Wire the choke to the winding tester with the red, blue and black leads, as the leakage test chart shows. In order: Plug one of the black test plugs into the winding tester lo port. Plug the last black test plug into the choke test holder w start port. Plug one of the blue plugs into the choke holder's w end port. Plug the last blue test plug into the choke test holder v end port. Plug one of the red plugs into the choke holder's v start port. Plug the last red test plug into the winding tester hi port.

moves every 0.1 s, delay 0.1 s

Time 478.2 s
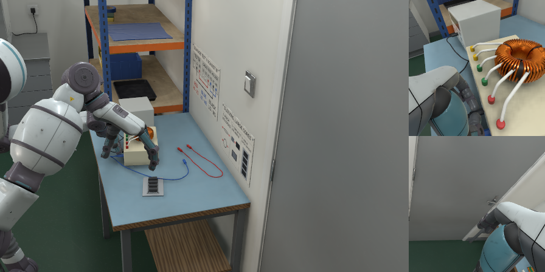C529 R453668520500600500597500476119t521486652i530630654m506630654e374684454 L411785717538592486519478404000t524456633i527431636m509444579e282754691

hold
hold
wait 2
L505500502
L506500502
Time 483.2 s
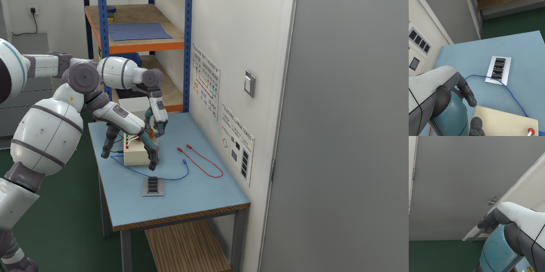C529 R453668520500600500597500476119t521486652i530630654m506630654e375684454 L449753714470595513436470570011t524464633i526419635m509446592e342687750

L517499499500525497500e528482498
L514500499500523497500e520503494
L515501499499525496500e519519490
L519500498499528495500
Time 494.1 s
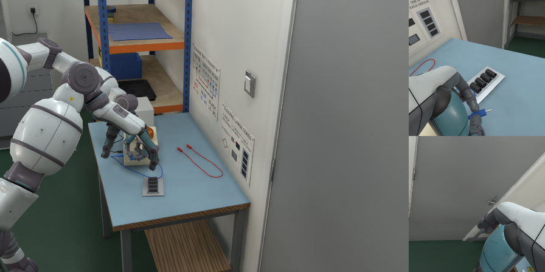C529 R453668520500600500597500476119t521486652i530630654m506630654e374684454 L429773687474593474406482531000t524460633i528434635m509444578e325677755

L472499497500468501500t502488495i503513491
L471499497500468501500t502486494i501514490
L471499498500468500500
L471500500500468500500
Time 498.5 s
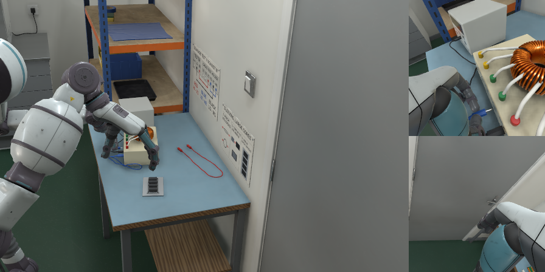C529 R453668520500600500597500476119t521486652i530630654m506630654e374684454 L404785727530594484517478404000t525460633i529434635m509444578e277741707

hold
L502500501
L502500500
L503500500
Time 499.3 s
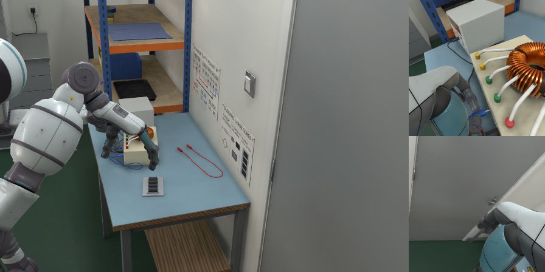C529 R453668520500600500597500476119t521486652i530630654m506630654e374684454 L406785727530594484517478404000t524460633i529434635m509444578e279741708

Lt502491497i501511493
hold
hold
hold
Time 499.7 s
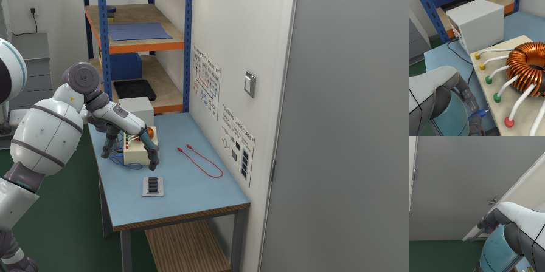C529 R453668520500600500597500476119t521486652i530630654m506630654e374684454 L406785727530594484517478404000t524460633i528434635m509444578e279741708

hold
Lt502490496
L501500501t502483492i503514491m500500501
L503500501t503479489i504518488
L503500501500500499500t503478488i504519487
L502500501501500497500t503478488
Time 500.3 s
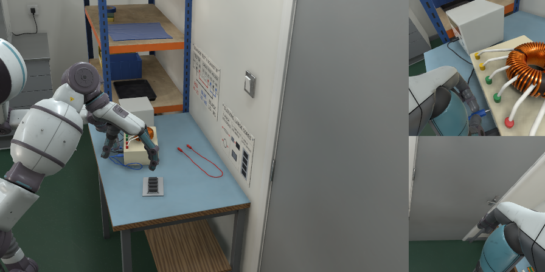C529 R453668520500600500597500476119t521486652i530630654m506630654e374684454 L406785727530594484516478404000t524459633i528433636m509444579e279741708

L501500501501499496500
L501500501501498495500
L502499500500496497500
L503499500500494501500
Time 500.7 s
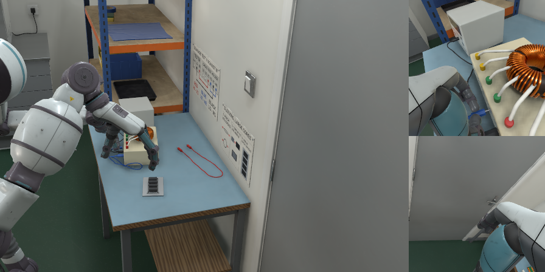C529 R453668520500600500597500476119t521486652i530630654m506630654e374684454 L406785727535593485516478404000t523459633i528433636m509444579e277742706

L503499501499495505500
L503499501498497508500
L503500501498501509500
L503500502498505507500
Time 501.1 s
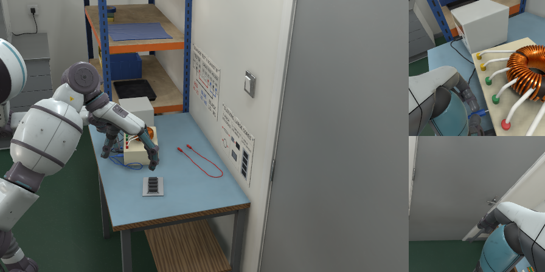C529 R453668520500600500597500476119t521486652i530630654m506630654e374684454 L407785727531594486523478405000t523458633i528433636m509444579e282744706

L501500502499508503500
L501500501500509498500
L500501500501506495500
L500500499501502492500
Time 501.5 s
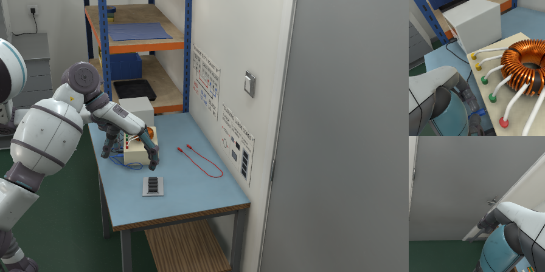C529 R453668520500600500597500476119t521486652i530630654m506630654e374684454 L407785727525595483515479403000t523458633i528433636m509444579e282741710

L501500499501498494500
L503500499500495498500
L503499500500495501500t503481490i504518487m500500499
L504499500500498502500t503479489i504520486
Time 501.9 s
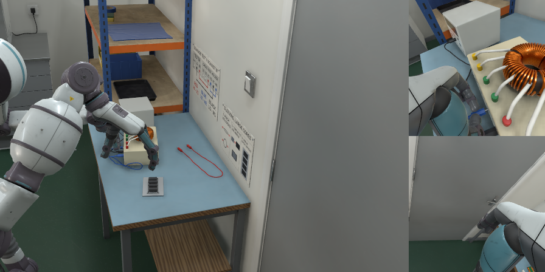C529 R453668520500600500597500476119t521486652i530630654m506630654e375684454 L407785727532593484514478403000t524458633i528433636m509444579e279742706

hold
L502500501500500501500
hold
hold
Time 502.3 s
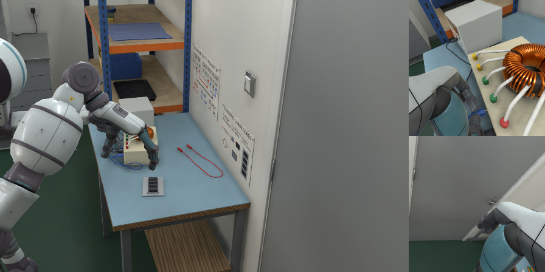C529 R453668520500600500597500476119t521486652i530630654m506630654e375684454 L407785727530594484517478404000t523458633i528433636m509444578e281743707

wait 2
L504500501500501500500
L506500501
L506500501500502499500
hold
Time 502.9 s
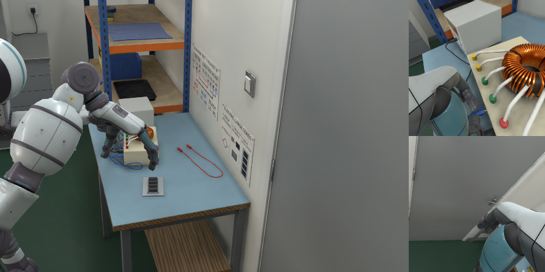C529 R453668520500600500597500476119t521486652i530630654m506630654e375684454 L408785727530594484516479404000t522458633i528433636m509444578e281743707

L505500501500500500500
L505500500500497500500
L505500500500495500500
L505501500500494500500
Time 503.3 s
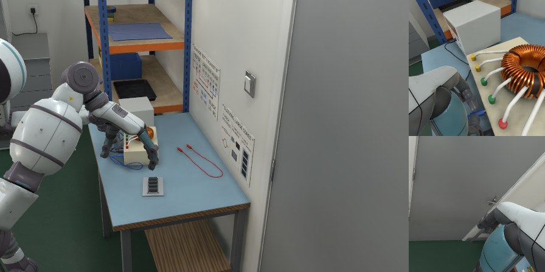C529 R453668520500600500597500476119t521486652i530630654m506630654e374684454 L408784727531594484516478404000t522458633i528433636m509444578e281743707

L504500501500495500500
L504500501
hold
L505500501500503500500
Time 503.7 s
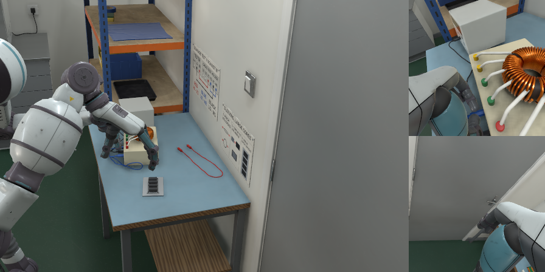C529 R453668520500600500597500476119t521486652i530630654m506630654e374684454 L409785727532594486522478405000t521458633i528433636m509444578e283745705

L505501502500505500500
L504500502500507500500
L504500501500506501500
L505500501500504501500
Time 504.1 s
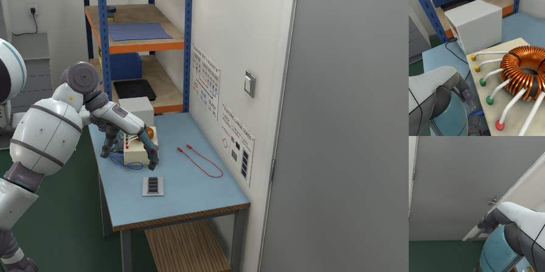C529 R453668520500600500597500476119t521486652i530630654m506630654e374684454 L409784727531594484517478404000t522458633i528433636m509444578e282744706

L505500501500501500500
L505500500500499500500
L505500500500498500500
hold
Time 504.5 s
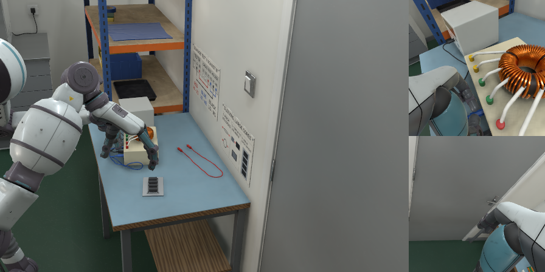C529 R453668520500600500597500476119t521486652i530630654m506630654e375684454 L409784727531594483515478404000t522458633i527433636m509444578e282743707

hold
L503500500
L500500500
L499500499
L498500499
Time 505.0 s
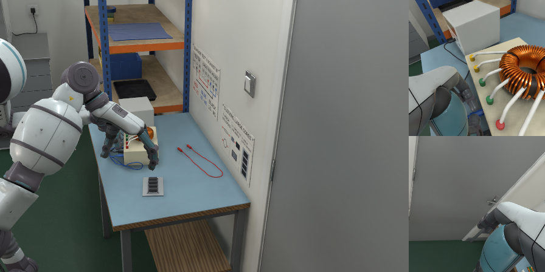C529 R453668520500600500597500476119t521486652i530630654m506630654e374684454 L409784727531594484516478404000t522458633i528433636m509444578e282744706

Lt506482490i504518487
Lt506480489i505520485
L499500499
Lt504481490i504518487
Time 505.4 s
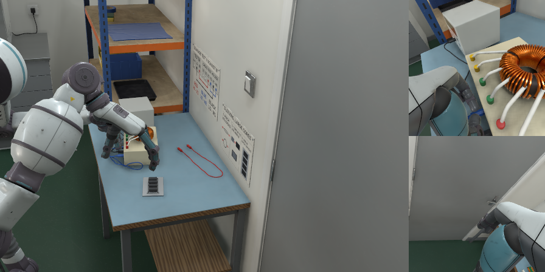C529 R453668520500600500597500476119t521486652i530630654m506630654e374684454 L409784727531594484515478404000t523458633i527433636m509444578e281744706

Lt505479489i505520486
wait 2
L500500500t502489495i502511493
L501500500t500501500i500501500
Li500499500
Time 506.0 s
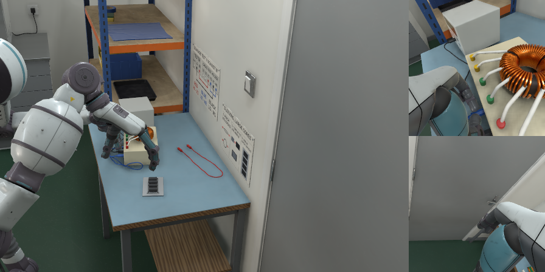C529 R453668520500600500597500476119t521486652i530630654m506630654e374684454 L409784727531594484515478404000t523458633i527433636m509444578e281744706

L501500500t500501500
L498496501t500501500i500499500
L495490502i500499500
L492483502t500505500i499495500m500500501
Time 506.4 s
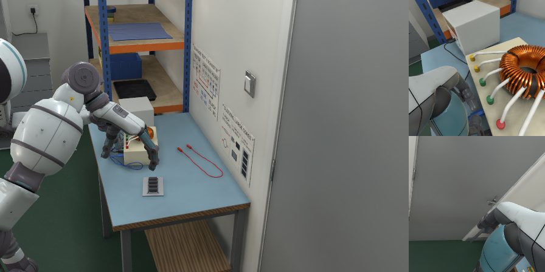C529 R453668520500600500597500476119t521486652i530630654m506630654e374684454 L409784727531594483515478404001t523460633i527432636m509444578e282744706

L491477502500501500500t501508500i499489499m500501507e493492507
L489469501499504500500i499489499m500502509e491486512
L489462500497508501500t501502500m500502509
L490455498494514502500m499500507
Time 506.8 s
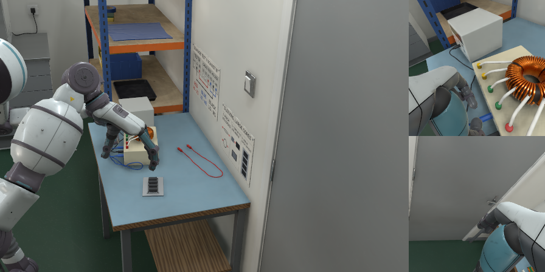C529 R453668520500600500597500476119t521486652i530630654m506630654e375685454 L405775728530594483513478403012t524467633i526422635m509446585e278740709

L491454497492518504500t500498500m499499505
L493457497493518504500t500498500e499477524
L494463498494516504500e501479522
L496472498496511502500m500500501e502485515
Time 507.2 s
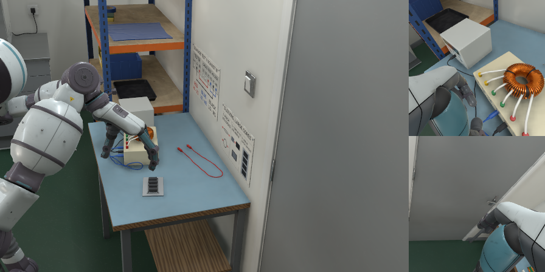C529 R453668520500600500597500476119t521486652i530630654m506630654e374685454 L401757726521593469494470405012t524465633i526419635m508446592e277732717

L496482499i500501500e502493507
L498491499499501501500
hold
hold
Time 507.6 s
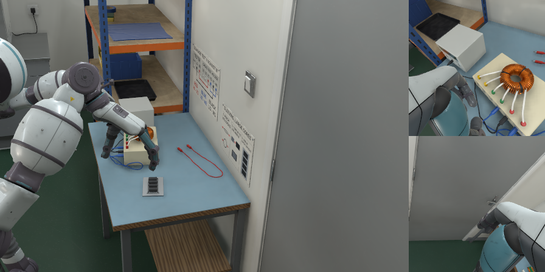C529 R453668520500600500597500476119t521486652i530630654m506630654e374685454 L399749726516592465486467407011t524464633i526419635m508446593e277728721

hold
L500500500
B504502500
B514509500
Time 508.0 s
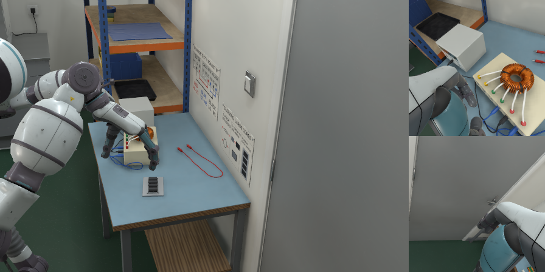C529 R453668520500600500597500476119t521486652i530630654m506630654e374684454 L399748725516592464486466407011t524464633i526420635m508446593e278728721

B527517500
B536523500
B536523500
B527518500
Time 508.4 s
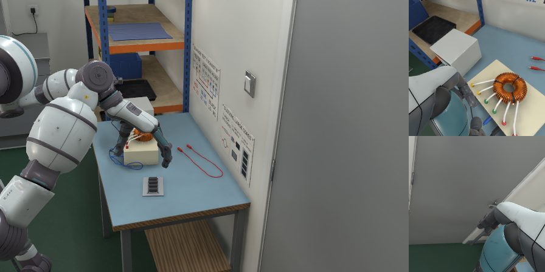C529 R465668524500600500597500476119t521486652i530630654m506630654e384684457 L411748729516592465486467407011t524464633i526420635m508446593e287728724

hold
hold
hold
hold
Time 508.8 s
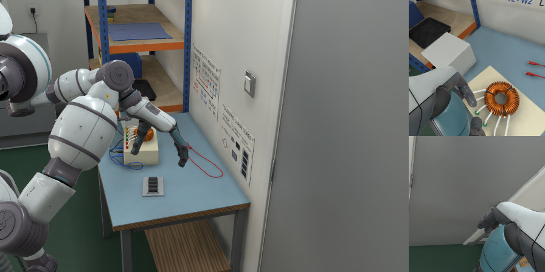C529 R471668527499600500597501476119t521486652i530630654m506630654e393684460 L417749732515592464486466407011t524464633i526420635m508446593e296728727

hold
hold
hold
hold
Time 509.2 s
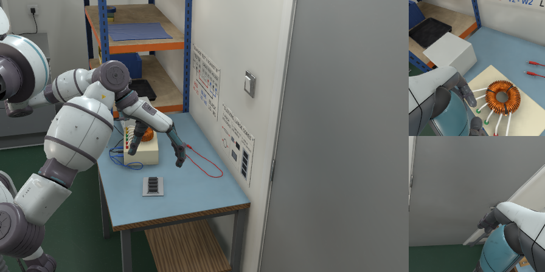C529 R472668526499600500597501476119t521486652i530630654m506630654e392685460 L417749732515592464486466407011t524464633i526420635m508446593e295728727

hold
hold
L502500500
R502502500e498497496 L510500502500502500500
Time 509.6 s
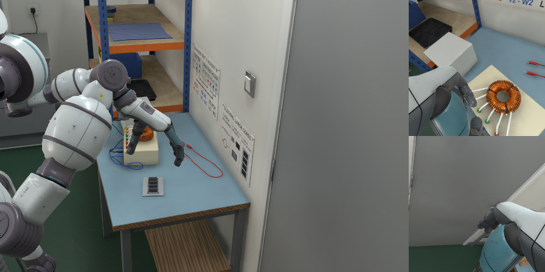C529 R470668526500600500597500476119t521486652i530630654m506630654e392684460 L416748731516592464486466407011t524464633i526420635m508446593e295728727

R500504499e495494492 L517499503501505499500
R498506496e491494489 L522499504502511498500
R497511494e488496487 L524498504503518496500
R496515491e483495482 L525499504503525494500
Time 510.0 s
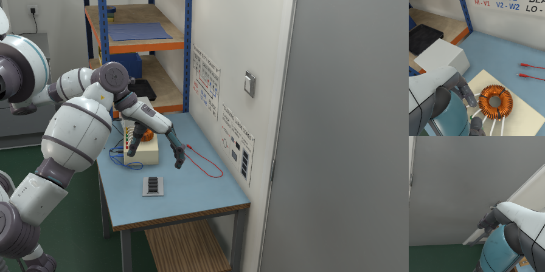C529 R470669525500600500597500476119t521486652i530630654m506630654e390683457 L423748732513592464475468408011t524464633i526420635m508446593e299727730

R495520490e479493478 L525499503503530493500
R495522488e475488473 L523499504503532492500
R494526486e474493475 L522499504502533492500
R493529484e474504480 L520500504501533492500
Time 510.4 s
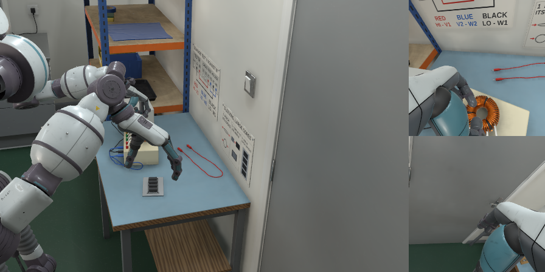C529 R469678521500600500597500476119t521486652i530630654m506630654e382679449 L433748733506593464437475426011t524464633i526420635m508446593e301722735

R493528484 L521499503500534492500
R494528484 L522500503500534493500
R494530485 L523501503500534495500
R493530485 L522501503500534496500
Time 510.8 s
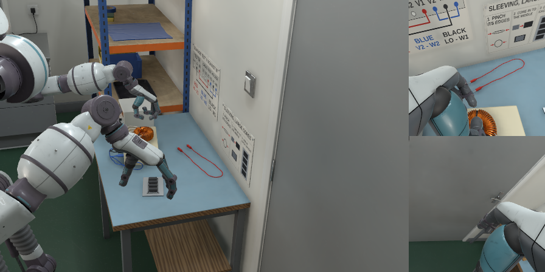C529 R465689515500600500597500476119t521486652i530630654m506630654e372682443 L441748734496593464409482464011t524464633i526420635m508446593e305717740

R493530485 L522501503501534497500
R493530485 L522502503502534497500
R493530485 L522501503503534498500
R494529485 L521501502503534498500
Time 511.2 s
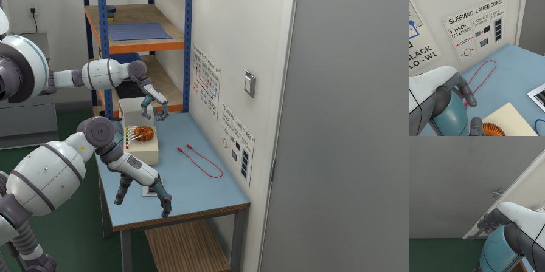C529 R462702509500600500597500476119t521486652i530630654m506630654e362687439 L449749735484594471402486510011t524464633i526420635m508446593e319710747

R494528487 L521501502502534497500
R495525488e480511495 L520503502502534497500
R495521489 L520503502502534497500
R496517490 L520503501502534497500
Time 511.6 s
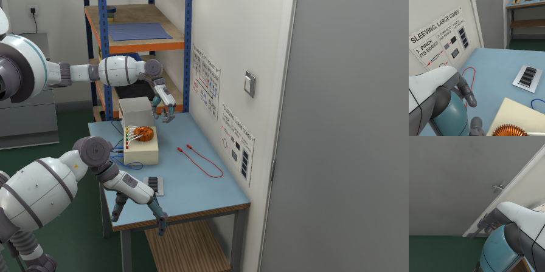C529 R460712504500600500597500476119t521486652i530630654m506630654e353691436 L457749736476596484417488555011t524464633i526420635m508446593e337702752

R497514492 L519505501502534497500
R498509495 L518506500502534496500
R498506497 L518507501502533496500e543469504
L515507501502530495500e538471503
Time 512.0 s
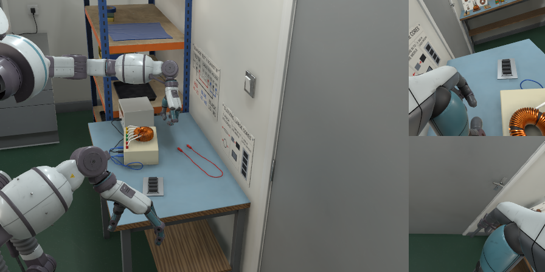C529 R459717501500600500597500476119t521486652i530630654m506630654e348693435 L465752737477597498451490587011t524464633i526420635m508446593e356692755

L513506501502527495500e532481499
L511508500502527494500e527495495
L512509500502529492500e525505492
L511512500502532491500e521512490
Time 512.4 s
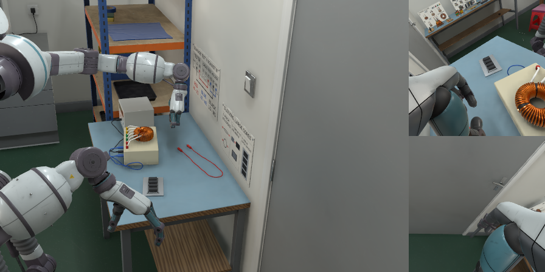C529 R458718501500600500597500476119t521486652i530630654m506630654e347693435 L470755738486599508488490599011t524464633i526420635m508446593e369684754

L511512500502533490500
L510513500501533490500
L509515500500532490500
L508516500499532490500
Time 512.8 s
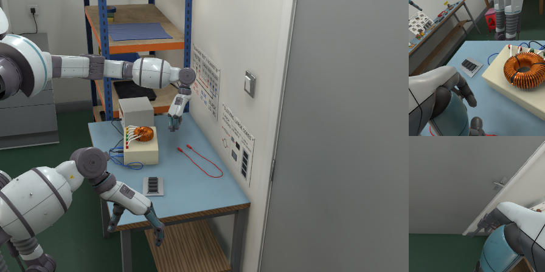C529 R458718501500600500597500476119t521486652i530630654m506630654e347693435 L476760738505599511532488594011t524464633i526420635m508446593e377690750

L508518501499531489500
L508522501498528490500
L509526501497523492500
L509526500498516495500
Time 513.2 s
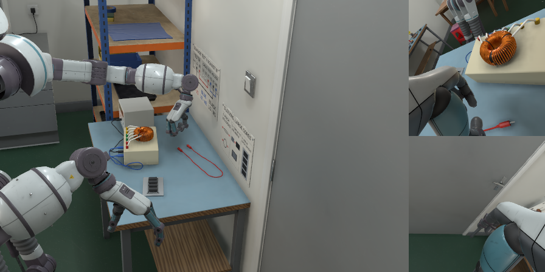C529 R458718501500600500597500476119t521486652i530630654m506630654e347693435 L480768738522598501566484574011t524464633i526420635m508446593e380695746

L508522500500508497500
L506515499
L502507499
L500502500500500500500
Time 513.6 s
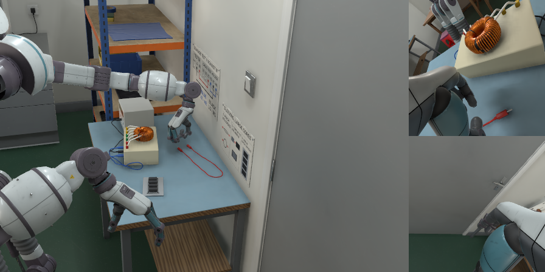C529 R458718501500600500597500476119t521486652i530630654m506630654e347693435 L483776737525597497573483566011t524464633i526420635m508446593e384700742

hold
hold
hold
Le499507498
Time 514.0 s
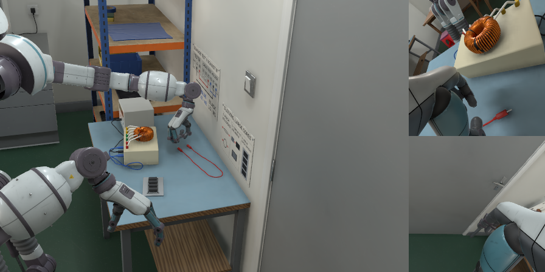C529 R458718501500600500597500476119t521486652i530630654m506630654e347693435 L483776737525597497573483566011t524464633i526420635m508446593e384701742

Le499516493
Le499523489
L501499500e500524486
Le502524485
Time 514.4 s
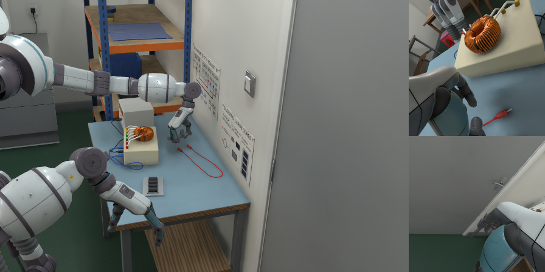C529 R458717501500600500597500476119t521486652i530630654m506630654e347693434 L483776737525597497573483566011t524464633i526420635m508446593e384706740

Le502522485
L500500500
hold
hold
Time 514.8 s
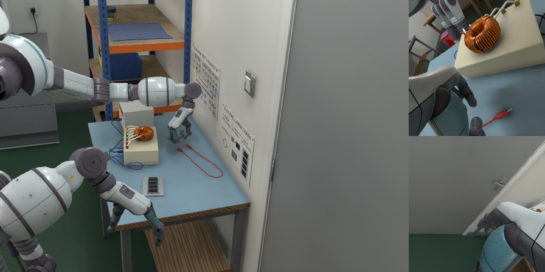C529 R458718501500600500597500476119t521486652i530630654m506630654e347693434 L483776737525597497573483566011t524464633i526420635m508446593e384714734

hold
L499506502503500503500
L498512504506501507500e511490501
L498519505511503512500e521483500
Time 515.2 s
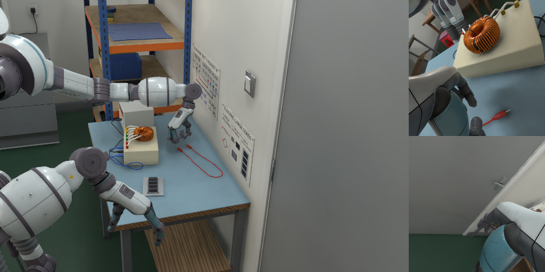C529 R458718501500600500597500476119t521486652i530630654m506630654e347693434 L482777738523597499574483566011t524464633i526420635m508446593e385714734

L498521506516504516500e530481495
L498524504519505518500e536487487
L499524504519505517500e536492481
L499524503514503512500e527500482
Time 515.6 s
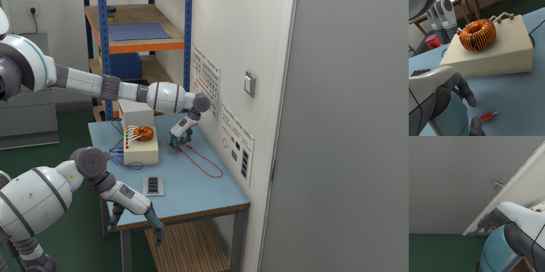C529 R458718501500600500597500476119t521486652i530630654m506630654e347693434 L481786741503598521581485557011t524464633i526420635m508446593e396707732

L500521501508502506500e516505486
L499517501e507506491
L500511500
hold
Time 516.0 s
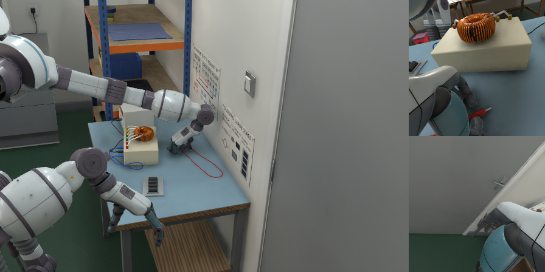C529 R458718501500600500597500476119t521486652i530630654m506630654e347694434 L480794742496595531583486554011t524464633i526420635m508446593e403708725

L499505499
L500504500i499499501
Li499498502
Li499497502
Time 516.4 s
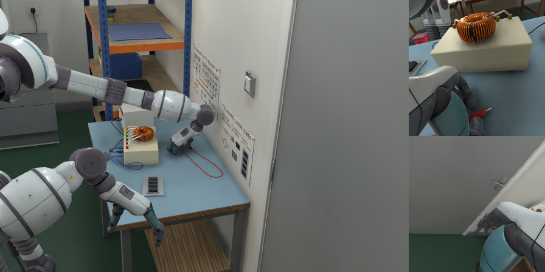C529 R458718501500600500597500476119t521486652i530630654m506630654e347693434 L480794742495595531583486554010t524464633i526421634m508446593e404709725

Lt500497501i500502502
L501504500t500495500i500503501
Lt500496500i500503501
Lt500497500i500504501
Lt500502500i500504501
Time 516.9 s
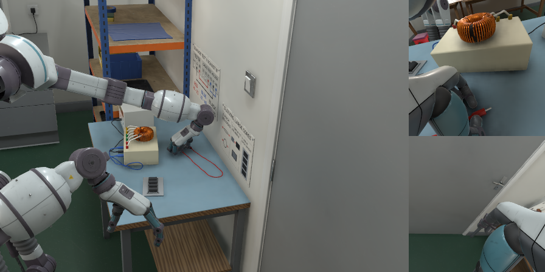C529 R458718501500600500597500476119t521486652i530630654m506630654e347693434 L480794742495595531583486554005t524461633i526423634m508446593e404709725

R501500501 Lt500503500i500504501
Li500504501
Li500504501
Li500504501
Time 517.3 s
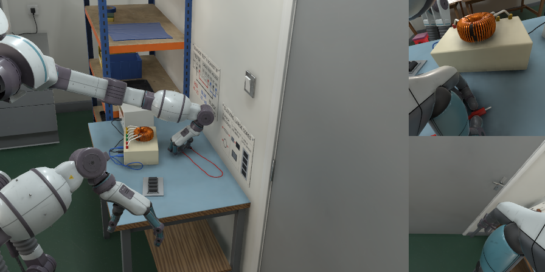C529 R458718501500600500597500476119t521486652i530630654m506630654e347693434 L480794742496595531583486554005t524463633i527428635m508446593e404709725

Li500504501
Li500504501
Lt500496500i500501500
Lt500494499i500501499m500500498
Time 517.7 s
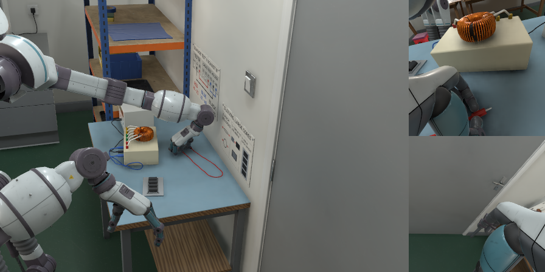C529 R458718501500600500597500476119t521486652i530630654m506630654e347693434 L480794742496595531583486554003t524463633i528433635m508446593e404709725

Lt500493499i500502499m500500497
Lm500500497
Lm500500498
Lt501496499m500500498
